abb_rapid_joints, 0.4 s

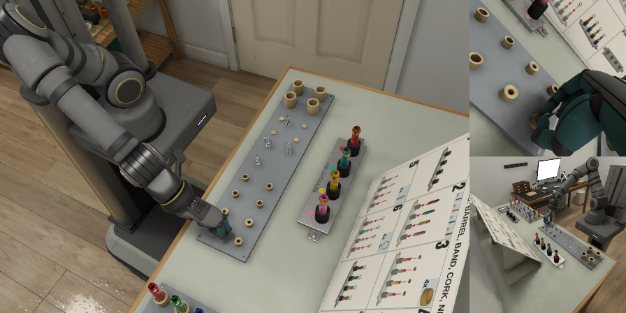R joints 108 31 81 126 -22 19 -22, 420 -166 870, 0 0 -100, 100 6 0, 0, tips 14 29 90, 16 45 92, 6 36 62. Torso joints 470. Base. Camera 731 -416 1636, -39 45 -80, 84 53 -12
MoveAbsJ [108.4,30.5,80.8,126.0,-21.6,19.2,-22.2], vmax, fine, tool0;
g_MoveTo 0.0;
Set_thumb [14.4,28.7,90.5];
Set_index [15.7,44.6,91.9];
Set_middle [5.6,36.4,61.8];
Set_torso [470.2];
Set_base [0.0,0.0,0.0];

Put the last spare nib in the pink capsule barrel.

MoveAbsJ [109.6,30.4,82.3,125.9,-21.2,20.0,-22.3], vmax, fine, tool0;
Set_thumb [15.4,32.7,88.5];
Set_index [15.9,41.4,90.4];
Set_middle [5.7,36.4,56.7];
Set_base [0.2,0.0,0.0];
